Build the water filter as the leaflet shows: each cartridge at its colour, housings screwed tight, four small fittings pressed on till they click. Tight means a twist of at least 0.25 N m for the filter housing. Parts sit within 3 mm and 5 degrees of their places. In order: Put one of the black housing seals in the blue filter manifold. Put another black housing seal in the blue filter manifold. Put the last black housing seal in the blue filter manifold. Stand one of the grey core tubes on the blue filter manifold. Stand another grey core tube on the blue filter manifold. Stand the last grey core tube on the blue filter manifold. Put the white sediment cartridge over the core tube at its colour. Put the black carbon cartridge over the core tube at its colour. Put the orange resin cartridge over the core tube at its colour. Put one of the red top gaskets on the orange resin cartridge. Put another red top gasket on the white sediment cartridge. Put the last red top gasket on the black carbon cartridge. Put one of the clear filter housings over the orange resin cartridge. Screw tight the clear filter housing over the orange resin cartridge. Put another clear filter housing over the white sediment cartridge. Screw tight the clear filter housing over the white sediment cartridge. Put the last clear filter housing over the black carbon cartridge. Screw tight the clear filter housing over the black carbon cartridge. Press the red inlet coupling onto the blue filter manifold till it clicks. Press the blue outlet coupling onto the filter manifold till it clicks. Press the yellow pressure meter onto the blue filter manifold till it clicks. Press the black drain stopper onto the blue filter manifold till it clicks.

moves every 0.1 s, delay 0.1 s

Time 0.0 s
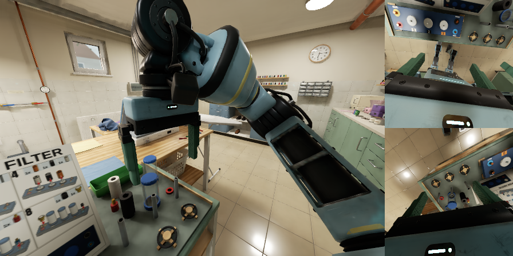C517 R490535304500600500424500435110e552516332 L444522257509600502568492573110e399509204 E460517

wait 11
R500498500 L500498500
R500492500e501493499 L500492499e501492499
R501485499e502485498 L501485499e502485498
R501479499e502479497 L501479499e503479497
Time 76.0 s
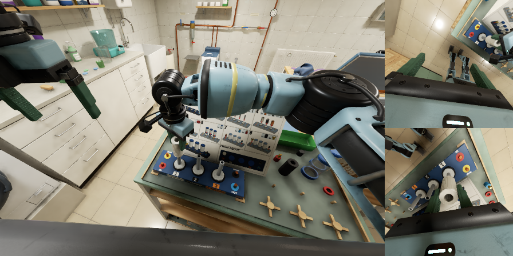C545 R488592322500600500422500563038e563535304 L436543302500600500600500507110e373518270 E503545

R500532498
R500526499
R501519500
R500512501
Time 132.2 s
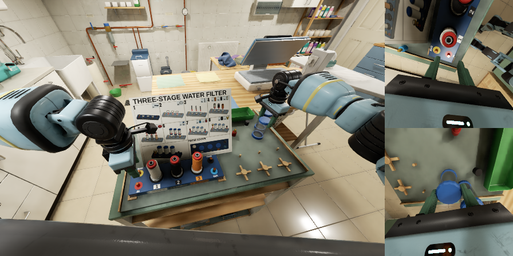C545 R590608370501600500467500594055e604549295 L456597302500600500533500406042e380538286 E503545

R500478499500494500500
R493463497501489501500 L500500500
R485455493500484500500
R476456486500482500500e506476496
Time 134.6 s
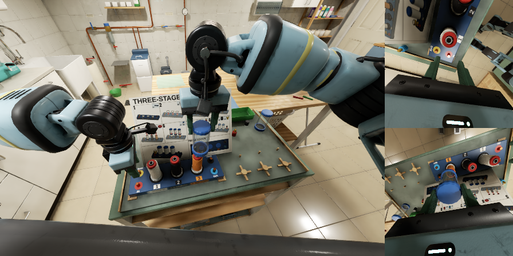C545 R507570318500600500402501482055e581528302 L456597302500600500533500406042e381538286 E503545

R500504498500499501500
R500501499
hold
L500500500
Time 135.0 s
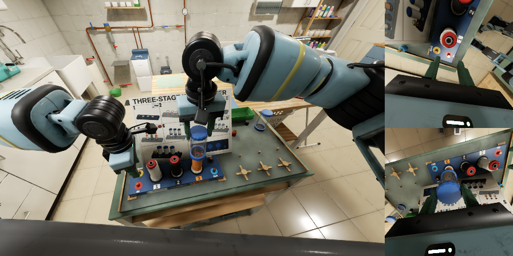C545 R506573317500600500402500479055e581530302 L456597302500600500533500406042e380538286 E503545

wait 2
R500505501
R499512501
R499523500
R499530499
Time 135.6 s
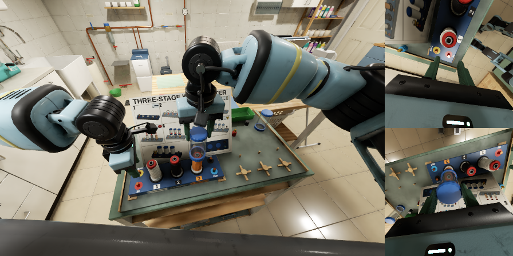C545 R506575317500600500402500479055e581531302 L456597302500600500533500406042e380538286 E503545

R500536499
R500536499
R500530500e501512501
R501521501
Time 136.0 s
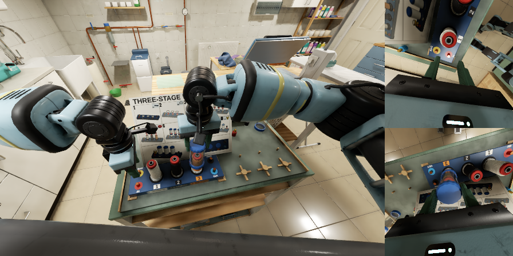C545 R506590317500600500402500479055e581539303 L456597302500600500533500406042e380538286 E503545

R501511501
R500504500
hold
R500500500
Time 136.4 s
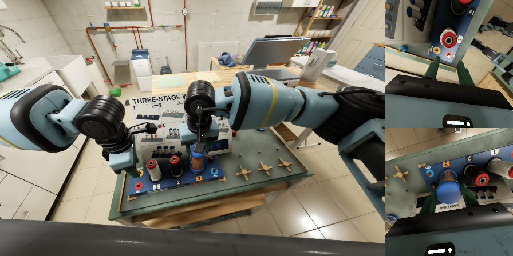C545 R506596317500600500402500479055e582541303 L456597302500600500533500406042e380538285 E503545

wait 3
R501500500
R501501499
R501502499
R500502499
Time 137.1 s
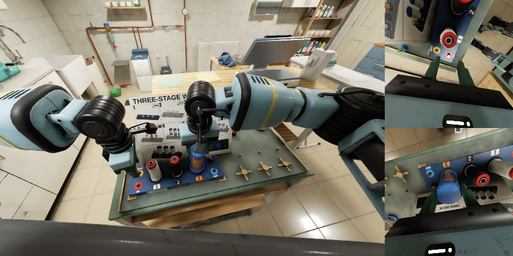C545 R506596317500600500402500479055e582541303 L456597302500600500533500406042e380538285 E503545

R500502500
R500501500
hold
hold
R501501500500507499500
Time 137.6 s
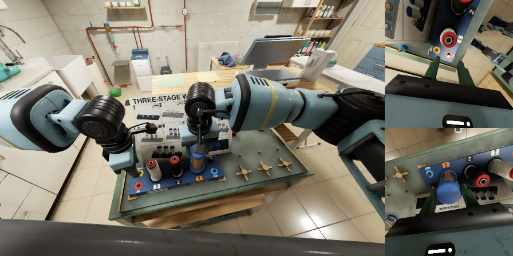C545 R506596317499600500402500479055e582542303 L456597302500600500533500406042e380538285 E503545

R501501500500516499500
R501500500500531499500
R502500500500545499500
R502500499500551500500
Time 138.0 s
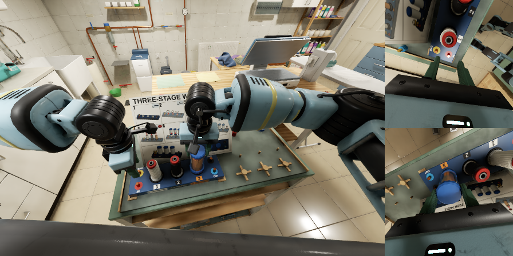C545 R506596317500600500400500504055e582542303 L456597302500600500533500406042e380538285 E503545

R502500499500553499500
R502500499500553500500
R502500499500552500500
R501500498500552500500e500496500
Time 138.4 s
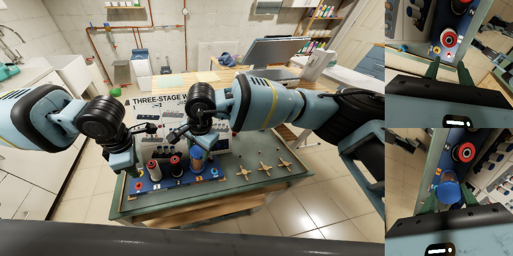C545 R506597316500600501431499572055e582542303 L456597302500600500533500406042e381538285 E503545

R501500498500553500500
R501500498500553500500
R501500498500553500500
R501500498500552500500
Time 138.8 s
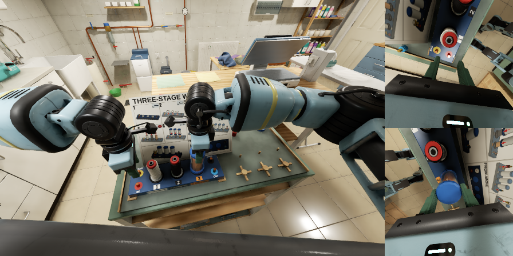C545 R506597316500600500512500599055e582541303 L456597301500600500533500406042e381538285 E503545

R500500498500552500500
R500500498500553500500e499496500
R500500498500553500500
R500500498500552500500
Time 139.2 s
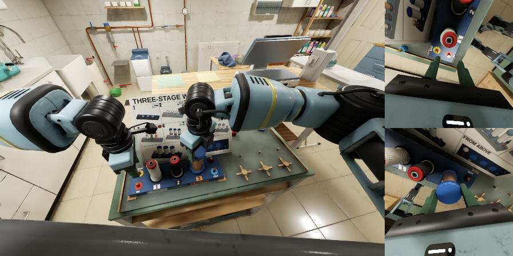C545 R506597316500600500572500569055e582540303 L456597301500600500533500406042e380538285 E503545

R500500499500552500500
R500500498500552500500
R499500498500553500500
R499500498500553500500e500495499
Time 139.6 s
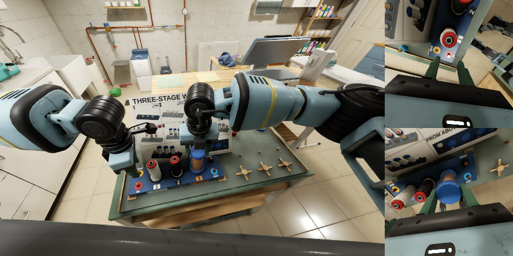C545 R506597317500600500600500499055e582540303 L456597301500600500533500406042e380538285 E503545

R499500499500552500500
R499500499500552500500
R499500499500551500500
R500500499500543500500
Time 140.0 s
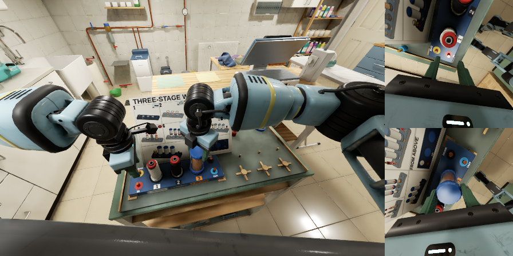C545 R506597317500600500570500429055e581539303 L456597302500600500533500406042e380538286 E503545

R500500499500530500514
R500500499500511500512
R500500500500493500500
R500499500500484500500
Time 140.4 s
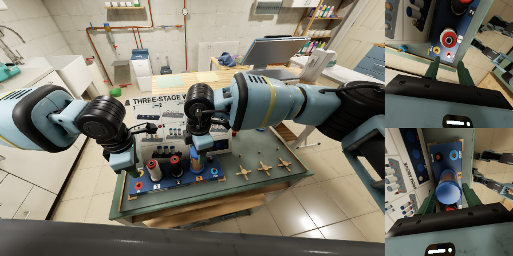C545 R506597317500600500533500406068e581538303 L456597302500600500533500406042e380538286 E503545

R500498499500480500500
R500499499500474500500
R500500500500467500500
R500500500500458500500
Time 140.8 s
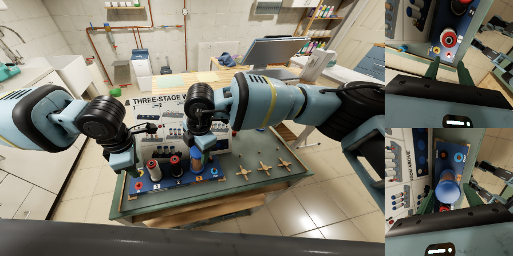C545 R506597317500600500560500420067e582539303 L456597302500600500533500406042e380538286 E503545

R500500500500450500500
R500501500500446500500e501500500
R500500501500445500500
R500499501500446500500
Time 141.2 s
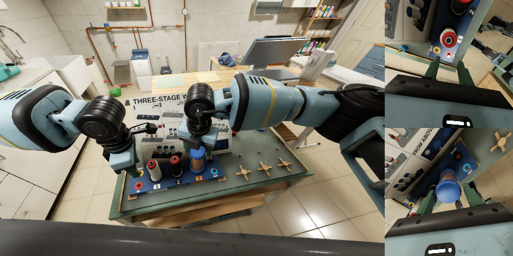C545 R506597316500600500599500487067e582539303 L456597302500600500533500406042e380538286 E503545

R500500500500446500500
R500501500500446500500
R500500501500445500500
R500500501500445500500
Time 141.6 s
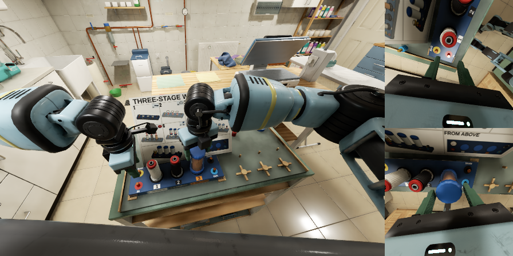C545 R506597316501600500584499554067e582540303 L456597302500600500533500406042e380538286 E503545

R501500500500446500500
R501500500500446500500e501499500
R500500500499445500500
R500500499499445500500
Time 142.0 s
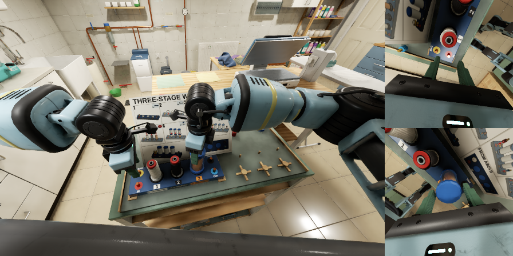C545 R506597317500600501518499598067e582541303 L456597302500600500533500406042e380538286 E503545

R500499500500446500500
R500499500500446500500
R500500500500446500500
R500500500500446500500
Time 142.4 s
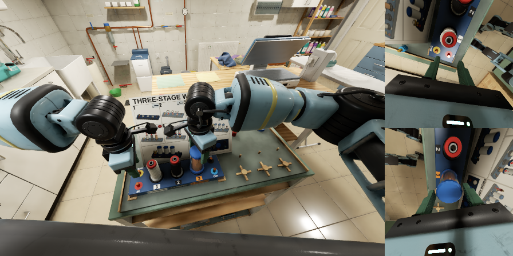C545 R506596316500600500434500575067e582542303 L456597302500600500533500406042e380538285 E503545

R500500500500446500500
R500500500500445500500e500498500
R500501500500445500500
R500500500500446500500
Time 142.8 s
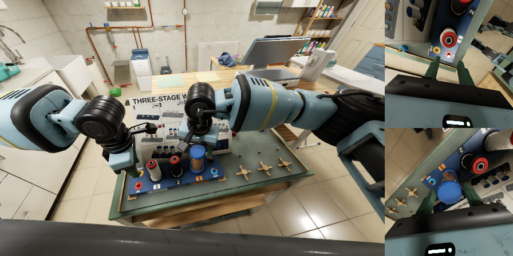C545 R506597316500600500401500514067e582542303 L456597302500600500533500406042e380538285 E503545

R500500500500446500500
R500500500500446500500
R500501500500447500500
R500501500500456500500
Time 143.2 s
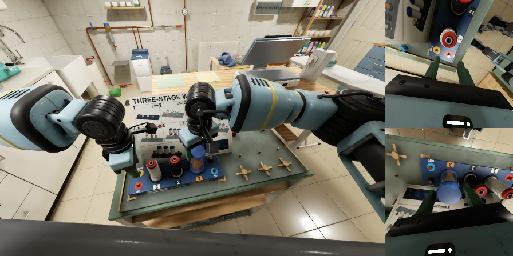C545 R506597316500600500428500431067e582543303 L456597302500600500533500406042e380538285 E503545

R500501500500468500500
R500500500500483500500
hold
R500500500
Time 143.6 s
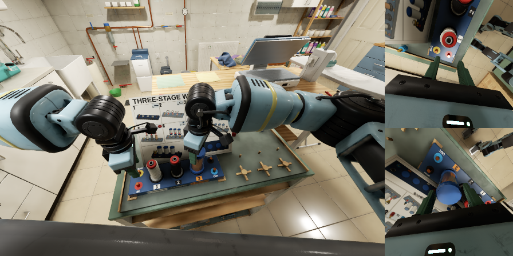C545 R506597316499600500460500408067e582543303 L456597302500600500533500406042e380538285 E503545

hold
R500500500500501500479
R499500500500507500500
R499500500500515500500
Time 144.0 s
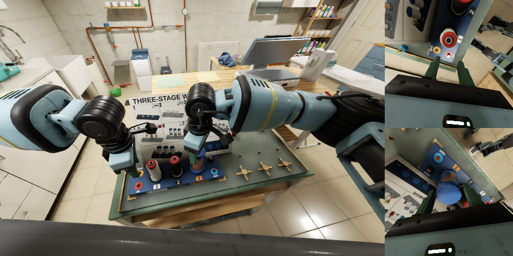C545 R506597316499600500459500409067e582543303 L456597302500600500533500406042e380538285 E503545

R500500500500531500500e499496500
R500500500500546500500
R500500500500553500500
R500500500500554500500
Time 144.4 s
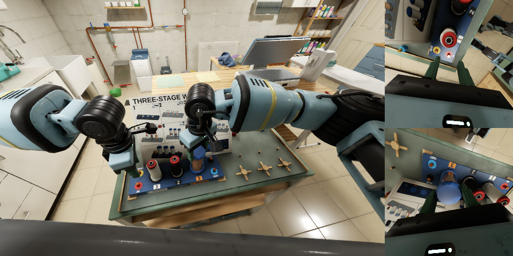C545 R506597316500600500419500442055e582543303 L456597302500600500533500406042e380538285 E503545

R500500500500555500500
R500500500500555500500
R501500500500554500500
R501500500500554500500e500496500
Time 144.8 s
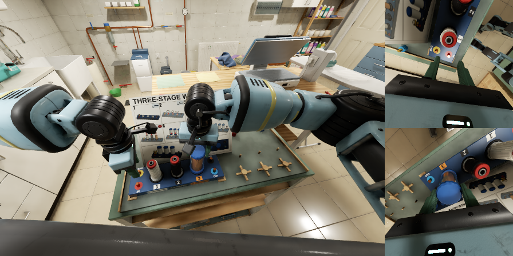C545 R506597316500600500402500519055e582543303 L456597302500600500533500406042e380538285 E503545

R501500500500555500500
R501500500500555500500
R501499499500554500500
R501499499500554500500
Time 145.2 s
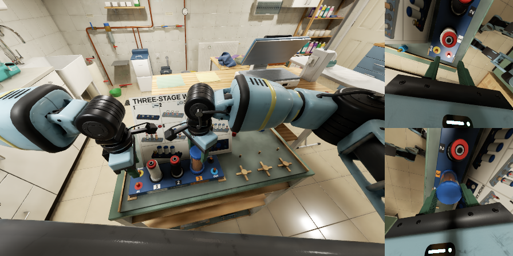C545 R506597316500600500446500584055e582542303 L456597302500600500533500406042e380538285 E503545

R501499499500555500500
R501499500500555500500
R502500499500554500500e501496499
R502500499500554500500
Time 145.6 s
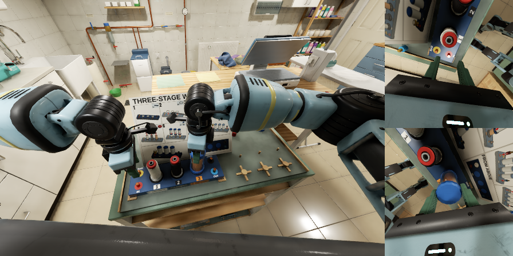C545 R506597317500600500523500597055e582542303 L456597302500600500533500406042e380538285 E503545

R502500499500555500500
R502500499500555500500
R502500499500555500500
R502500499500554500500
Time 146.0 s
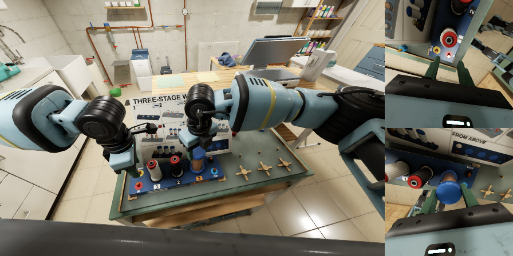C545 R506598317500600500586500551055e582541303 L456597302500600500533500406042e381538285 E503545

R502500499500554500500e501496500
R502500498500555500500
R502500498500555500500
R501500498500554500500
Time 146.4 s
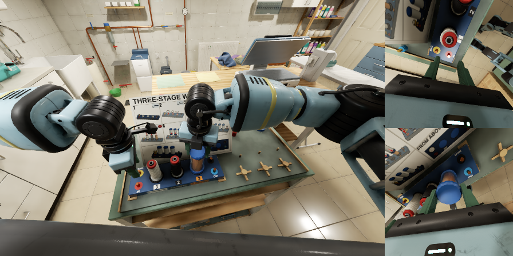C545 R506597317500600500596500472055e582540303 L456597302500600500533500406042e381538285 E503545

R501500498500554500500
R500500498500553500500
R500500499500544500500
R500500499500531500515e500495500
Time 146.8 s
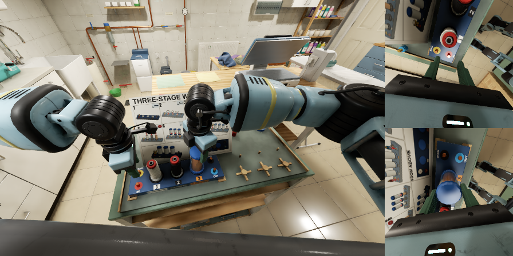C545 R506597317500600500543500410055e582540303 L456597302500600500533500406042e380538285 E503545

R500500499500511500512
R500500499500490500500
R500500500500469500500
R500500500500455500500
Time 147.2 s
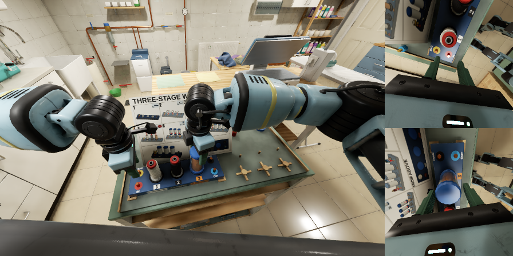C545 R506597316500600500544500410067e582538303 L456597301500600500533500406042e380538285 E503545

R500500500500449500500
R500500500500447500500
R501500500500447500500
R501500500500448500500
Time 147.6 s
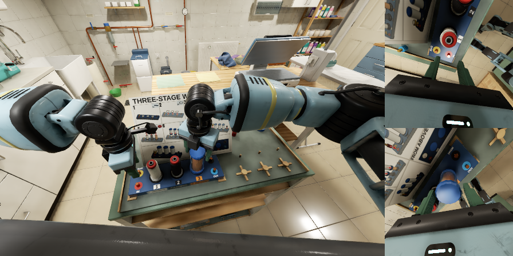C545 R506597316500600500597500475067e582540303 L456597301500600500533500406042e380538285 E503545

R500500500500448500500
R500500501500447500500e499499500
R500500501500447500500
R500500500500447500500
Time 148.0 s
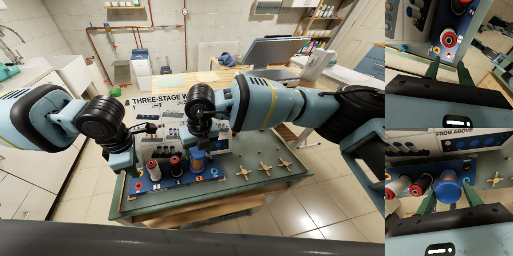C545 R506597317500600500591500542067e582541303 L456597302500600500533500406042e380538285 E503545

R500500499500447500500
R500500500500448500500
R500500500500448500500
R500500500500447500500
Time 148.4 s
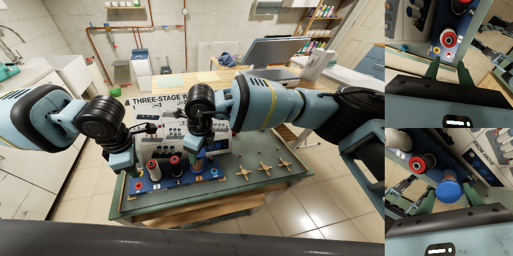C545 R506597316501600500536500593067e582541303 L456597302500600500533500406042e380538285 E503545

R500500500500447500500
R500500500500447500500e500499500
R500500500500447500500
R499500499500448500500
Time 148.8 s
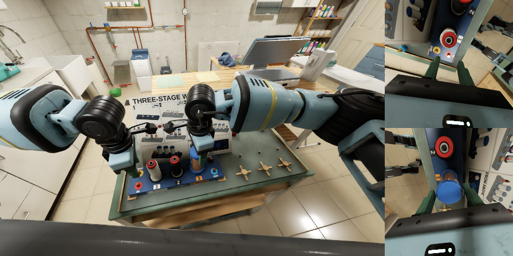C545 R506597316500600501459499591067e582542303 L456597302500600500533500406042e380538285 E503545

R499500499499448500500
R499500500500447500500
R500500500500447500500
R500500500500447500500
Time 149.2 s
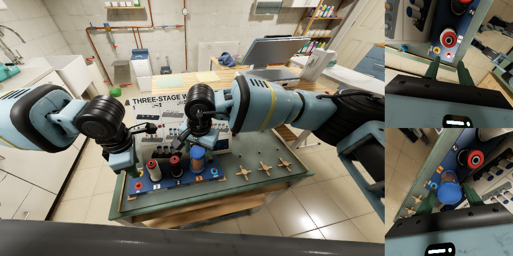C545 R506597316500600500406500535067e582543303 L456597302500600500533500406042e380538285 E503545

R500500500500448500500e499498500
R500500500500449500500
R500500500500457500500
R501500500500469500500
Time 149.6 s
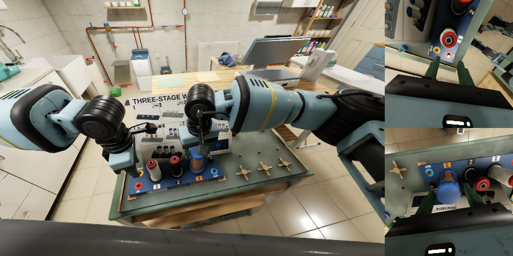C545 R506597316500600500408500461067e582542303 L456597302500600500533500406042e380538285 E503545

R501499500500483500500
hold
hold
hold
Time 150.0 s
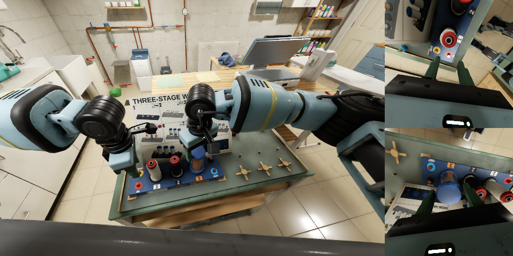C545 R506597316500600500418500443067e582543303 L456597302500600500533500406042e380538285 E503545

R500500501500507500479
R500500501500516500500
R500500500500531500500
R500500501500545500500
